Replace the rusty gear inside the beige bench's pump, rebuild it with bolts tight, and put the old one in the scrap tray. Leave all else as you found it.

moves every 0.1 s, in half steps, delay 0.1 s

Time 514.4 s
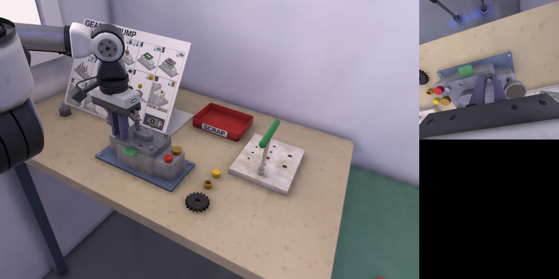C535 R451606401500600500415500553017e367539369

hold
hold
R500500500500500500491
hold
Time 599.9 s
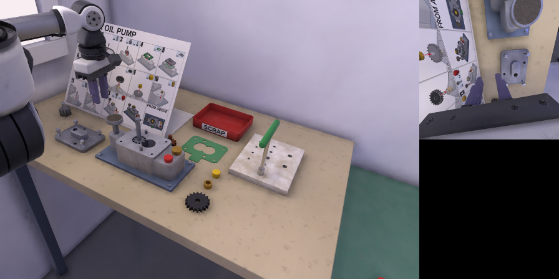C535 R424603441500600499467499405028e369551371

R399508539501488502500
R399508542500490500500
R400506543500490500500
R406508542501490502500
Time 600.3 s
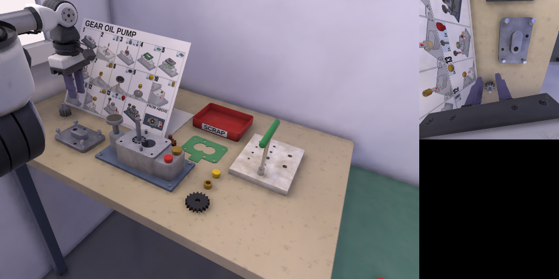C535 R404605449500600499475499403028e366550368

R425528535
R448552526501496502500
R473562514
R490554506
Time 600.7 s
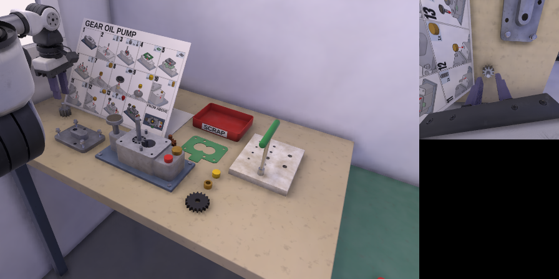C535 R390612455499600499479499402028e366552368

R499538503
R500526500
R501516502
R501512502
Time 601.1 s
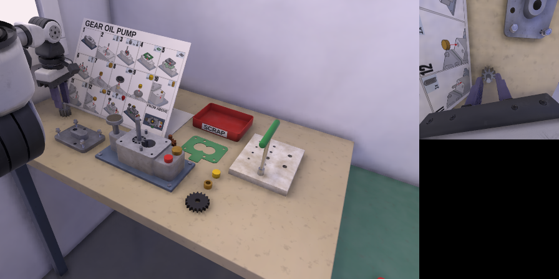C535 R389619456499600499479499402028e367556369

R501508502
R500506500
R500504500
R501504502
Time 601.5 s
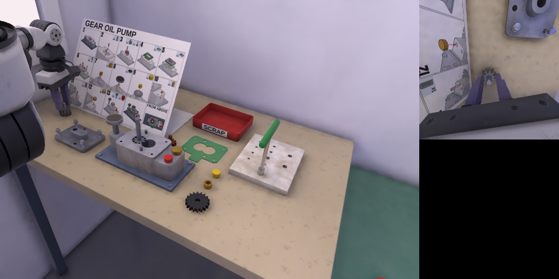C535 R389621456499600499479499402028e367557369

R501504502
hold
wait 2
R500500500500500500472
hold
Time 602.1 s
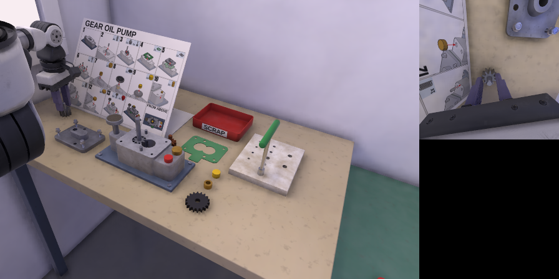C535 R389622456499600499479499402028e367557369

hold
hold
hold
hold
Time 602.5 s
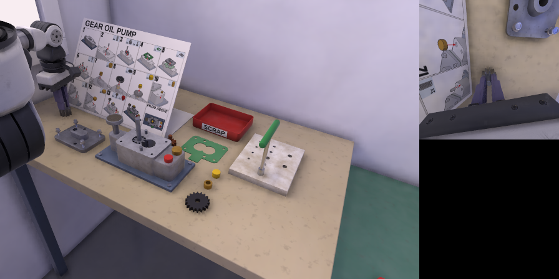C535 R389622456499600500479499402011e367557369

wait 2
R500494500
R503486501
R502472499e499494498
R501462497
R502450496501502497500
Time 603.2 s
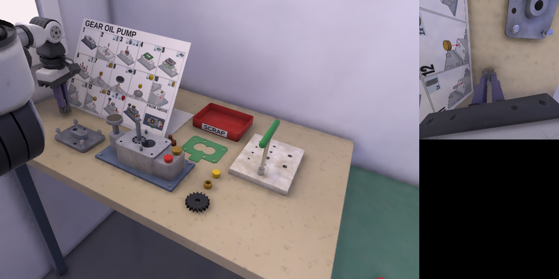C535 R389618456499600500479499402011e367556369

R510442496
R528442488
R548450475
R567458468
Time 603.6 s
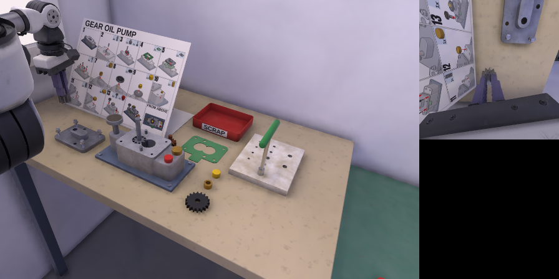C535 R393607454500600500478500402011e366552368

R578462466
R582466465
R581468464
R581474464500502500500
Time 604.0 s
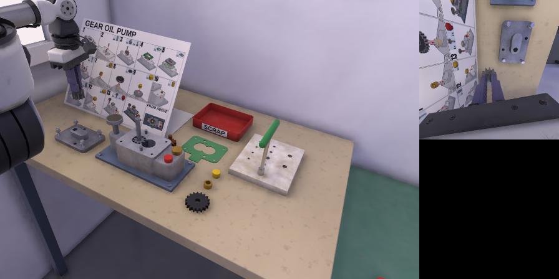C535 R409600447500600500478500402011e366548368

R580482462500506500500
R581492459499508498500e510504515
R584496457499510498500
R586496456499512498500
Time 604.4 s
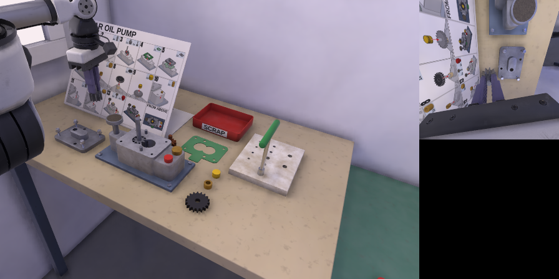C535 R425597439500600500474500403011e367547370

R585494459500512500500
R585496459500510500500
R582498458500510500500
R581498456500510500500
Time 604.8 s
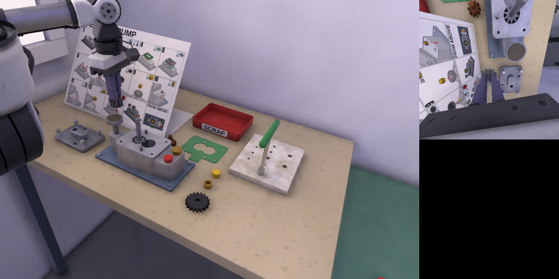C535 R443596431500600500467500406011e371546375

R580498455499510498500
R582500454497510499500e538506538
R580502455500512500500
R580504455500512500500
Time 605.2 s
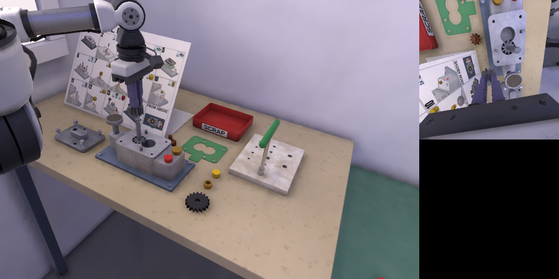C535 R459596422500600499460499408011e377546381

R572502453500510500500
R548500444
R518500435499504498500
R497502431
